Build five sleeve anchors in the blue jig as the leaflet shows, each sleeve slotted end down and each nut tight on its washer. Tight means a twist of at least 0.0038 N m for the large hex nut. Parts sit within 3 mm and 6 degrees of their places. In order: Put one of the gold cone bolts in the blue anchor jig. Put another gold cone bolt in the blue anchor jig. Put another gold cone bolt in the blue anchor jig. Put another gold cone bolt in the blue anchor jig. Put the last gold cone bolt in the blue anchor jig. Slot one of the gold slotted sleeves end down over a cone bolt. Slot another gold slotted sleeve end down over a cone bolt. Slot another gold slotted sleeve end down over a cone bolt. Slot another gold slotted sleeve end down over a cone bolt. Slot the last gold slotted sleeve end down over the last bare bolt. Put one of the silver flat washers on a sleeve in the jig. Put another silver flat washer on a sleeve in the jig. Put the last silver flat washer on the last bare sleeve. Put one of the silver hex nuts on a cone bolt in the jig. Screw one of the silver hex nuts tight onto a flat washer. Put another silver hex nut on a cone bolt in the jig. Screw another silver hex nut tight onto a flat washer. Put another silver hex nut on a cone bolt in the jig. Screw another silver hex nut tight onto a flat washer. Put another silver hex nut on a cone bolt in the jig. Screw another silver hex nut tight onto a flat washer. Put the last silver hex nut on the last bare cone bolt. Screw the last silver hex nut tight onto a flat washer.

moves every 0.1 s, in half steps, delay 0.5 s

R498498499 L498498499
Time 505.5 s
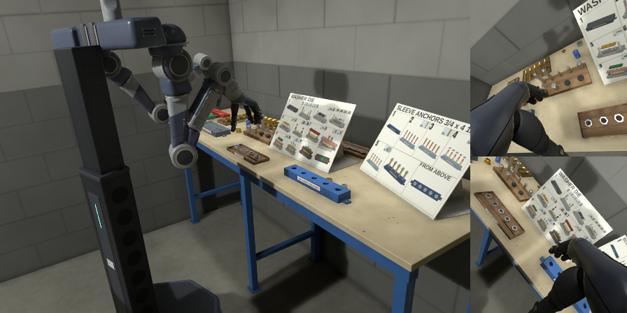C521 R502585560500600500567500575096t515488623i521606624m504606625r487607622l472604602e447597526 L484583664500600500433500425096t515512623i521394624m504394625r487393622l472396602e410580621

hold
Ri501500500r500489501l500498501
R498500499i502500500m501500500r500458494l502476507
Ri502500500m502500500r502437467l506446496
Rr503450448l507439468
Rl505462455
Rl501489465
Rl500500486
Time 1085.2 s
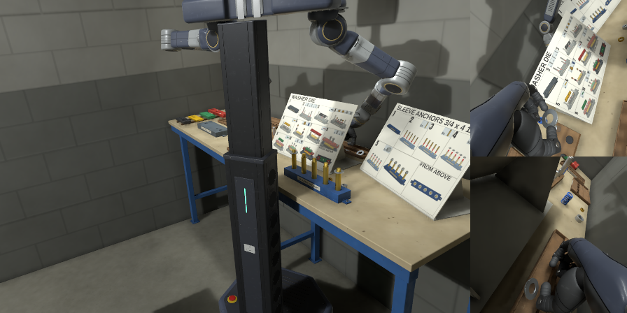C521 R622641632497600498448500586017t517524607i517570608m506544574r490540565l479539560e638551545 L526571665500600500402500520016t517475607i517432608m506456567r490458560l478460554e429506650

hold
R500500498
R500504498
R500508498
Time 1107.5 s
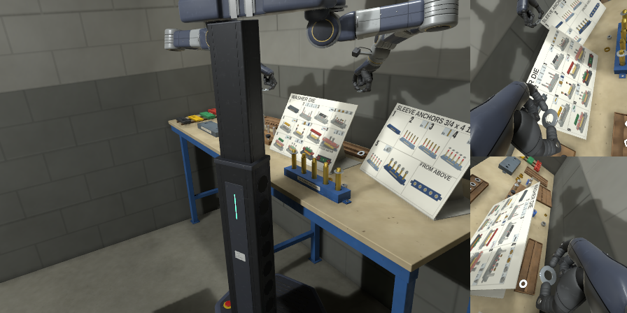C521 R624571585500600500482500598016t517525606i517568608m506545564r490541557l478541552e631500483 L534571644500600500406500534016t517475607i517432608m506456567r490458560l478460554e435506643

B448492445
B455493453
B465494463
B476495475
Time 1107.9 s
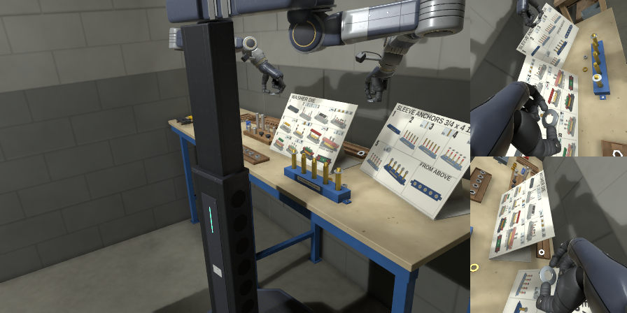C521 R617571544500600500500500600016t517525606i517568608m506545564r490541557l478541552e611501449 L538571618499600500414500550016t517475607i517432608m506456567r490458560l478460554e440506636

B487497487
hold
hold
hold
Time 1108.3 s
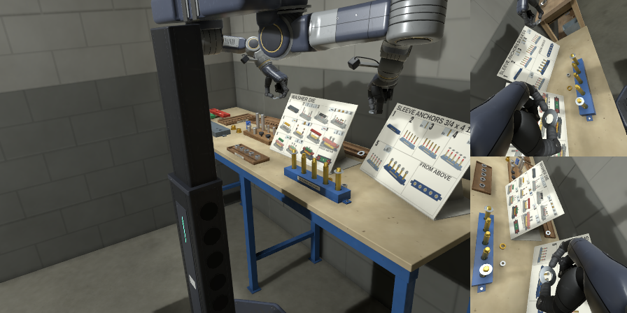C521 R603571505500600501517499599016t517524607i518567608m506545564r490542558l478541552e577501409 L538571592500600500423500564015t517475607i517433608m506456567r490458560l478460554e446506626

R498498499
hold
hold
hold
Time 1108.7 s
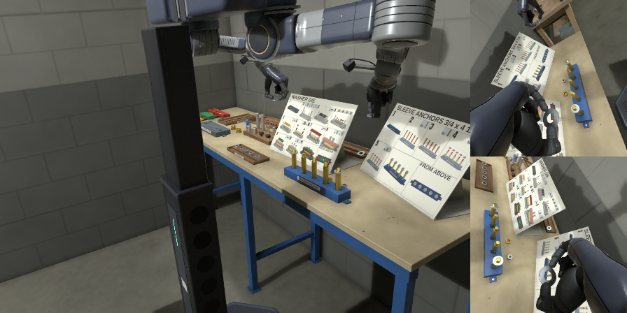C521 R601571502500600500519500598016t517524607i518567608m506545564r490542558l478541552e572501405 L538571590500600500425500566015t517475607i517433608m506456567r490458560l478460554e446506625

hold
hold
hold
R496500501t500503498i500496498 L499502496
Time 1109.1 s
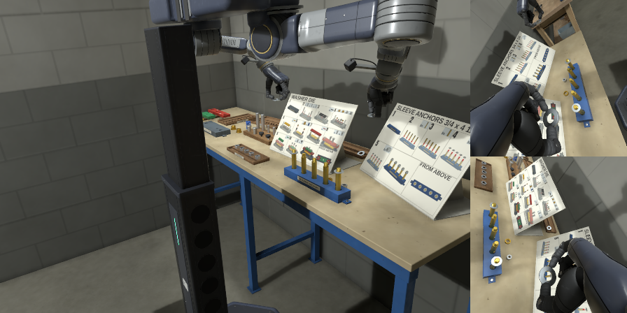C521 R601571502500600500519500598016t517524607i518567608m506545564r490542558l478541552e572501405 L538571590500600500425500566015t517475607i517433608m506456567r490458560l478460554e446506625

R494502499 L499502494
R490506502 L500506492500498500500
R489510507 L504510489
R488514511 L507514488500496500500
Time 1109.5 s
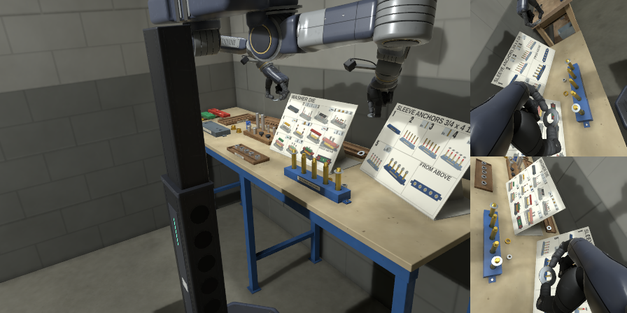C521 R601571502500600500519500598016t517524607i518567608m506545564r490542558l478541552e572501405 L538571590500600500425500566015t517475607i517433608m506456567r490458560l478460554e446506625

R487516513 L509518486
R485518516 L510520483501496498500
R483520514500500502500 L510522481501496498500
R481522515 L510522479500496500500
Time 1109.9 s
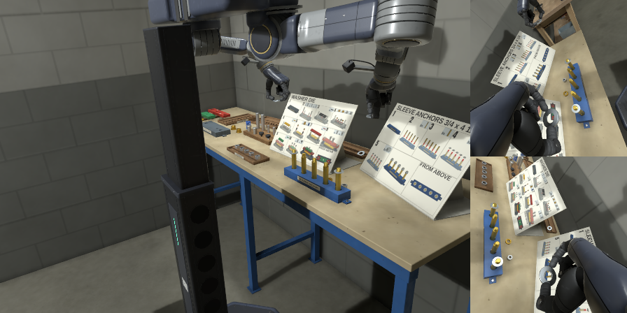C521 R600572502500600500519500598016t517525607i517567607m506545564r490542558l478541552e572501405 L539573589499600500424500565015t517475607i517433608m506456567r490458560l478460554e447507625

R481522517e521500520 L510524481500494500500e527500510
R481522517500500500500 L512524481500494498500
R483522516498500500500 L512522481500496498500
R481522517 L510522481502496500500
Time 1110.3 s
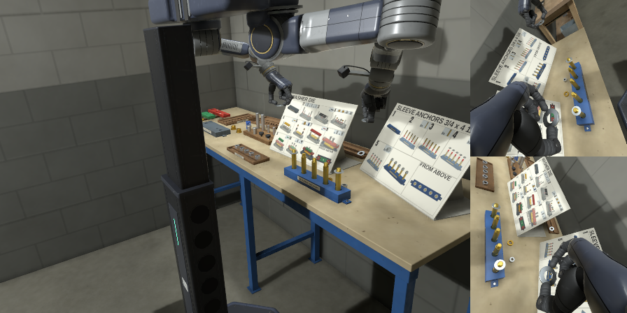C521 R597577506499600500519500598016t517525607i517567607m506545564r490542558l478541552e576502408 L542578585500600500422500563015t517475607i517433608m506456567r490458560l478460554e451508626

R483522516 L510522481502494500500
R481522517 L512522481500494498500
R481522517500500502500 L512524481500496498500e530508505
R481522515 L512524481502496500500
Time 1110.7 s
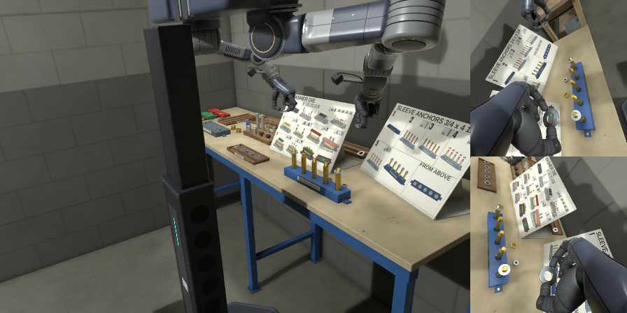C521 R594582509498600500519500598016t517525607i517567607m506545564r490542558l478541552e579503411 L544583581500600500420500560015t517475607i517433608m506456567r490458560l478460554e456508627

R483522514e512516518 L512522481502494500500
R483520516 L510522479
R481522517 L510524479500496498500
R479522517 L510524481500494498500
